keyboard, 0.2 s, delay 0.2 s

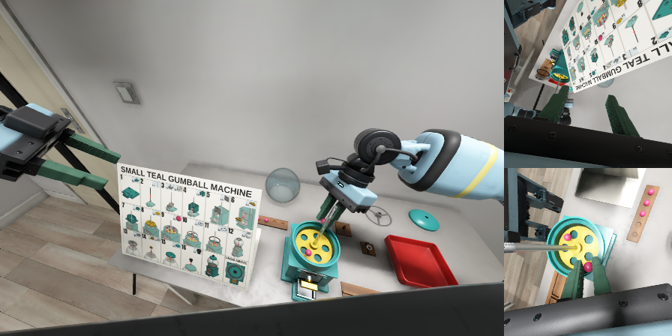R 188 388 232, -32 91 -27, -29 18 94, 15. L -264 203 222, 65 74 17, -25 0 97, 59. Base. Camera 575, 0 67 74, 100 0 0

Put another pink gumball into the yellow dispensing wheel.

R> f4 s14 k2 e5 x5
